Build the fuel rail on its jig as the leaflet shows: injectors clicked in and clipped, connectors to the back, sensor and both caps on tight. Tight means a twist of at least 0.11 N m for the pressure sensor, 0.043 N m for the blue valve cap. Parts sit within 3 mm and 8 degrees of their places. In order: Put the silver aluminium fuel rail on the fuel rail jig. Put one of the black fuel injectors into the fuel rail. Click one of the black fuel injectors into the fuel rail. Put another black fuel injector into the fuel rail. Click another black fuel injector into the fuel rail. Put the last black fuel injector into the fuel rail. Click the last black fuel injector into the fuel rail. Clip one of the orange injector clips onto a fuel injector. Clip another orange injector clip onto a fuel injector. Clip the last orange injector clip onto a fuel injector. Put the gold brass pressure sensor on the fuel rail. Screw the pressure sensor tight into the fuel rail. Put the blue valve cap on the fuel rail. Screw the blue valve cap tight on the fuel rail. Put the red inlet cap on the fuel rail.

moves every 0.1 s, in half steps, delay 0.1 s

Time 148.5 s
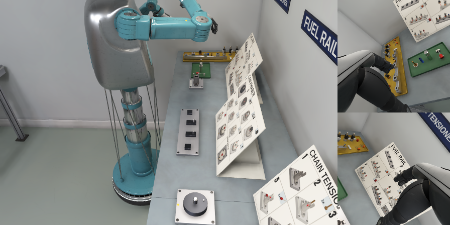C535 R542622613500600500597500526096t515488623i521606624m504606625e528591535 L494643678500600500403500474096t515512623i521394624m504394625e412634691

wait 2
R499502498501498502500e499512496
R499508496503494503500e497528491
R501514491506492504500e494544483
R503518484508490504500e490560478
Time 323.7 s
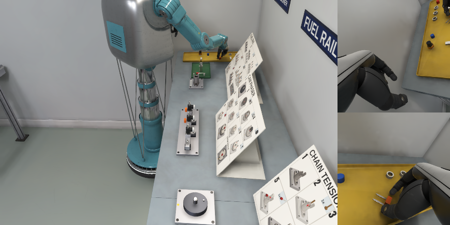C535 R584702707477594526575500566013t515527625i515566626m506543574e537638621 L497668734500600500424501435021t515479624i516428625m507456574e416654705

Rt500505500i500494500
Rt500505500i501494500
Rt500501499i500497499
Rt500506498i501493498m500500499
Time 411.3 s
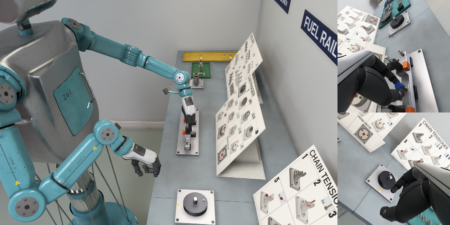C535 R472668400500600500599500489022t515521624i515573625m506543574e393648363 L512689491500600499466501594003t515467623i517442626m506455563e446622547

L494500502503466501500t500501500i500499500
L494502502503438501500t500501500i501499500e466516529
L496500499501420502500t501502500i500499500e459530521
L497498499500414500500t501502500i500499499
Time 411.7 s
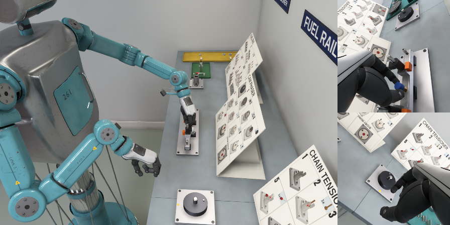C535 R472668400500600500599500489022t515521624i515573625m506543574e393648363 L511689491499600500440499580006t514468624i516439626m506455563e440625551

L500498500500414500500t500503500i499498499
L502498499500408500500t500501500i500498499
L503498501502394499500t500499500
L503498501502384499500i500499500
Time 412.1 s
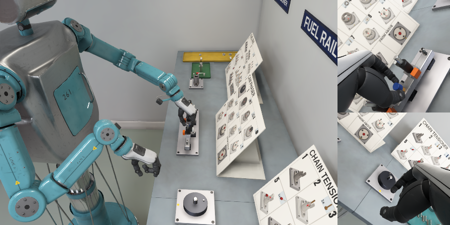C535 R472668400500600500599500489022t515521624i515573625m506543574e393648363 L511689491498600499404499529009t515470624i516437626m506455563e435634546

L503498501502382499500
L503498501504382499500
L503500501504382499500t500501500i500498500m500501504
L500498500504406499500i499499500e524500407
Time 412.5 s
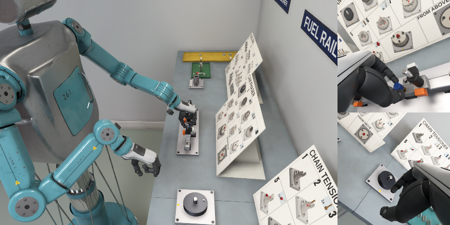C535 R472668400500600500599500489022t515521624i515573625m506543574e393648363 L511689491499600499414498449008t515469624i516436626m506455563e436642525

L498498501502450499500t500502501m500501508
Lm500500505
Lm500500504
Lm500500502
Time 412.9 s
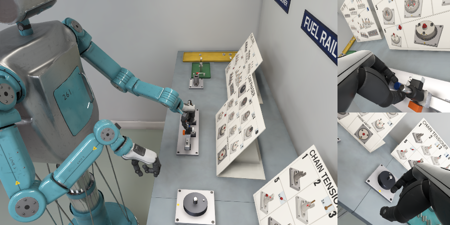C535 R472668400500600500599500489022t515521624i515573625m506543574e393648363 L511689491500600499434499425010t515471624i515435626m506456570e438641519

Lm500500502
Lm500500502
Lm500500502
L503500501m500500502
hold
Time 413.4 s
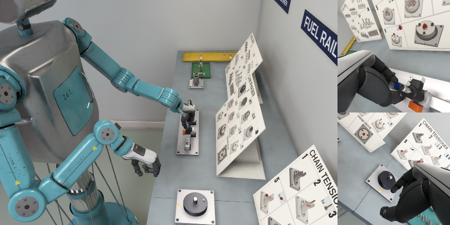C535 R472668400500600500599500489022t515521624i515573625m506543574e393648363 L511689491500600499434499425010t515471625i515435626m507457573e438641519

hold
hold
Lt500496500i500504500
Lt500494500i500506500
L500500500500502500500i500506500
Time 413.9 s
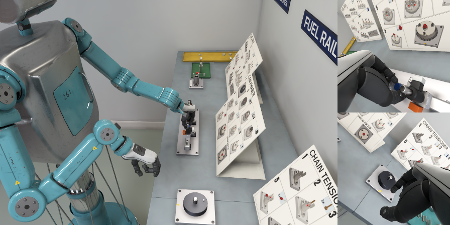C535 R472668400500600500599500489022t515521624i515573625m506543574e393648363 L511689491500600499434499425009t515470625i515435626m507457574e438641519

L498502501t500494500i501507500
Lt501496499i501505499
L498502501500510500500t501491497i502510497m500500498
L500502500500548500500t502485495i503515494m500500497
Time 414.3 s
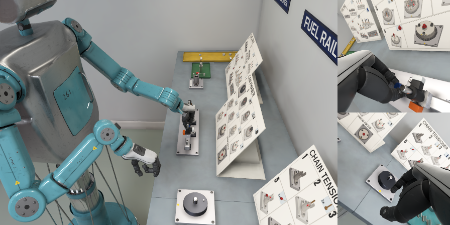C535 R472668400500600500599500489022t515521624i515573625m506543574e393648363 L511689491500600499434499425003t515467625i515440627m507457574e438641519

L500500500500588500500t501484494i503516493
L500500500500608500500t501483494i502517493m500500497
L500500500500614500500i502517494m500500497e491468605
L500498500498616501500m500500497
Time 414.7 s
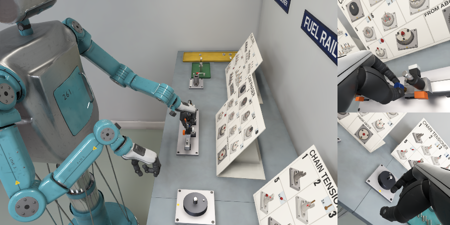C535 R472668400500600500599500489022t515521624i515573625m506543574e393648363 L511689491499600500402499478001t516465624i516441625m507456570e434639539

L498498501498614501500m500500497
L498500501497604499500
L498500501496592501500m500500497
L500500500496584501500
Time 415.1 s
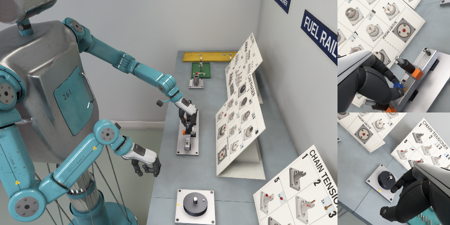C535 R472668400500600500599500489022t515521624i515573625m506543574e393648363 L511689491500600501411499546001t515465624i516440626m507456567e436630550

L501500502498582501500m500500497e539460497
L501498502500582500500
L500498500500564500500
L500498500498534501500m500499498
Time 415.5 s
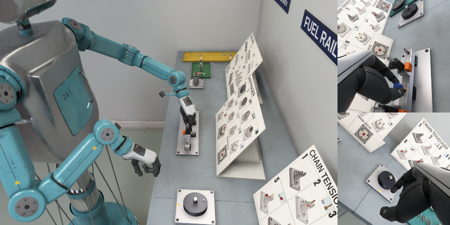C535 R472668400500600500599500489022t515521624i515573625m506543574e393648363 L511689491500600500458499591001t515465624i516441626m507456564e445622548

hold
hold
hold
L502498499t501492498i501509497
L502498499500494500500t500499500i500500501
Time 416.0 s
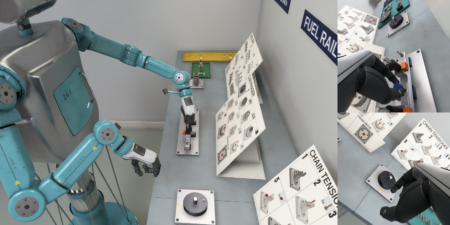C535 R472668400500600500599500489022t515521624i515573625m506543574e393648363 L511689491499600500466500594002t515465624i516441626m507455562e445623547

L502498499502466499500t500501500i500499500
L500500500502436499500t500501500i500498500e473508531
L498500501500422500500t500501499i500498499
L498500501498418501500t500502499i500497499
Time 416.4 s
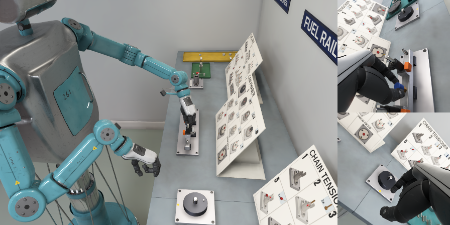C535 R472668400500600500599500489022t515521624i515573625m506543574e393648363 L512689491499600501445499584005t515467625i516439626m507455562e443623550

L500500500498418501500t500505500i499495499m500502503
L502500499500412500500t500504500m500501507
L502498499502398499500i500499500m500501505
L502500499502386499500i500501500m500500503
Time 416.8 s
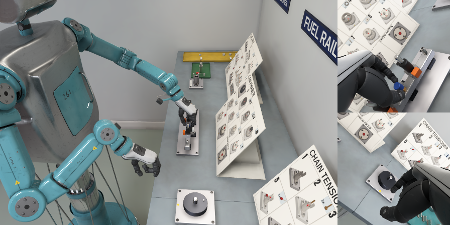C535 R472668400500600500599500489022t515521624i515573625m506543574e393648363 L511689491499600499408499539010t515471624i515434625m507457565e437629550

L503500501502382499500m499500506
L500500500502384499500
L500502500503384501500
L497502499503404501500
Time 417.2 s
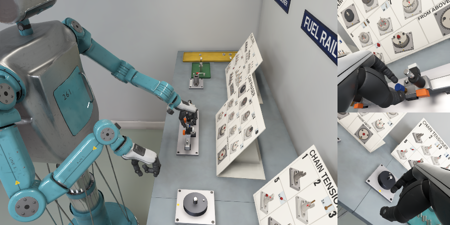C535 R472668400500600500599500489022t515521624i515573625m506543574e393648363 L512689491500600498413499451011t515471624i515434625m506457573e437640527

L497500497503448501500
L497500499503484501500m500500501
hold
hold
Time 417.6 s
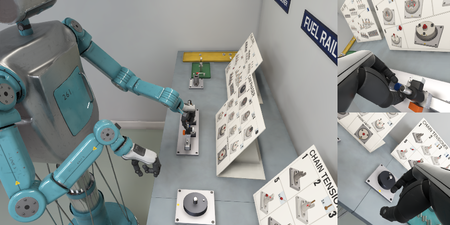C535 R472668400500600500599500489022t515521624i515573625m506543574e393648363 L511689491500600499434499424011t515471624i515434625m506457574e438640520

Lt500499500i500502500
L500502500t500496500i500505500
L500502500500502500500
Lt500496500i500505500
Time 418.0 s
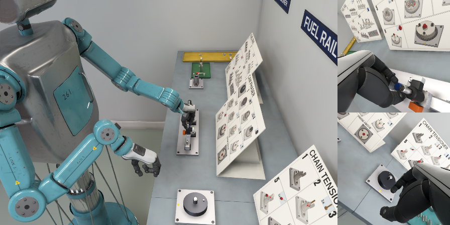C535 R472668400500600500599500489022t515521624i515573625m506543574e393648363 L512689491500600500434499425007t515470624i515437626m506457574e438640520

L500502500500502500500t501497500i501505500
L500502500500510500500t500501500i500502499e503496514
L500502500500546500500t501495499i501506498m500500499e493498551
L500502500500588500500t501489497i502512496m500500497
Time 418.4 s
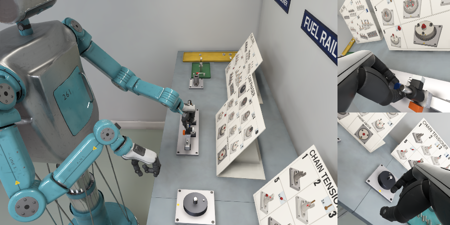C535 R472668400500600500599500489022t515521624i515573625m506543574e393648363 L512689491500600500429500430005t515468624i515439626m506457574e438640524

L498500501498610501500t502485495i503515495
L498500501498614501500t501486495m500500497
L500500500498616501500t500485495i502515494m500500497e499452594
L499500498498614501500t500486496m500500497
